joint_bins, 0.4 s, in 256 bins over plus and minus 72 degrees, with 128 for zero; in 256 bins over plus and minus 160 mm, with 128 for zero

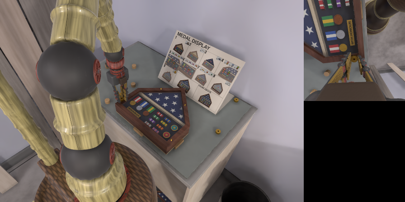R joints -41 15 39 99 0 26 139, 404 322 104, 0 0 -100, -99 15 0, 22. Torso joints 340. Base. Camera -62 -291 909, 51 44 -74, 65 -76 0

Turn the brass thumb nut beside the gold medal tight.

128 128 128 128 129 128 135 24 128 128 128 128
